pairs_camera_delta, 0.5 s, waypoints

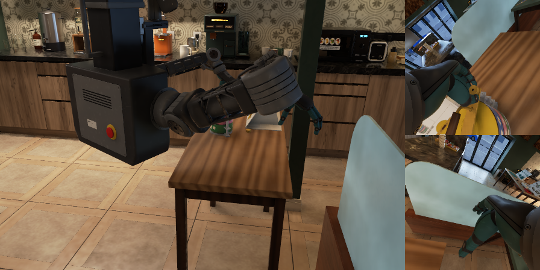R 314 -33 1103, 5 87 50, 90 18 -39, 96, tips 15 -12 123, 21 106 124, 4 106 125, -13 107 122. L 124 -173 1656, -1 93 37, -84 -21 51, 20, tips 15 -30 124, 24 -66 125, 6 -65 125, -10 -42 56. Base. Camera 1438, 0 -93 -38

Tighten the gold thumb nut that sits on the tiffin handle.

R: position x=+0 y=+1 z=+0 rotation rx=+0.0 ry=+0.0 rz=+0.0 | L: position x=+0 y=+0 z=+0 rotation rx=+0.0 ry=+10.2 rz=+4.2 grip=-14 thumb thumb_x=+0 thumb_y=-7 thumb_z=-2 index index_x=-1 index_y=+5 index_z=-1 middle middle_x=+0 middle_y=+4 middle_z=-2 ring ring_x=+0 ring_y=+0 ring_z=+0
